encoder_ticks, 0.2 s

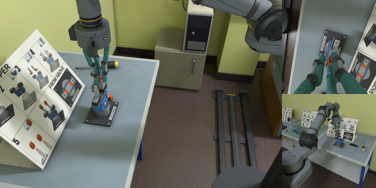R joints 7 -16 60 46 -27 89 14, 707 55 190, -1 -1 -100, 52 86 -1, 17. Torso joints 823. Base. Camera 436 707 733, 15 -73 -67, -98 -19 -1
2133,1862,2728,2572,1744,3061,2208,17,823,0,0,2048

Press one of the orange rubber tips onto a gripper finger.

2119,1869,2748,2545,1744,3061,2187,7,823,0,0,2048
